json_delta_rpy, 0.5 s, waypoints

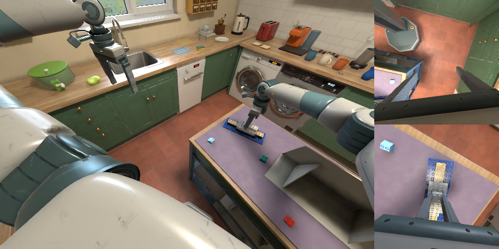R 730 -28 937, 0 0 -100, 100 -5 0, 30. L 399 543 1204, 0 0 -100, 0 100 0, 128. Base. Camera 120 42 1532, 54 32 -78, 51 -86 0

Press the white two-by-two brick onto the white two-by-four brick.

{"right": {"position": {"x": -1.0, "y": 0.0, "z": -17.0}, "rotation": {"roll": 0.0, "pitch": 0.2, "yaw": 0.0}, "grip": 0.00}, "left": {"position": {"x": 0.0, "y": 0.1, "z": 0.0}, "rotation": {"roll": 0.1, "pitch": 0.0, "yaw": 0.0}}, "base": {"forward": -0.1, "left": -0.1, "turn_left": 0.0}}
